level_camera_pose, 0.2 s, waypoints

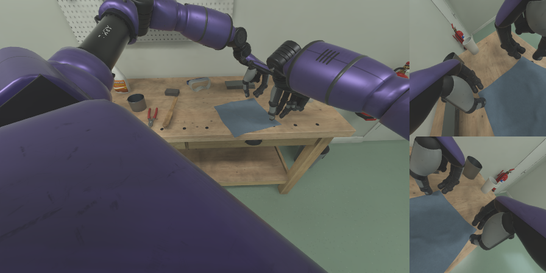R 364 519 655, -4 100 -5, 83 6 55, 32, tips 26 53 217, 42 111 219, 11 111 219, -17 71 115, -38 69 104. L 287 529 877, -3 100 -2, -97 -3 -23, 31, tips 27 -53 217, 41 -111 219, 11 -111 219, -17 -70 116, -37 -68 104. Camera 589, -1 72 69, 100 1 0
R591630414496600495583506555032t500500500i500500500m500500500r500500500l500500500 L572632469497600498403497477031t500500500i500500500m500500500r500500500l500500500

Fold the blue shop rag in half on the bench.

R591633416497600498583504555032 L572633469497600499403496476032
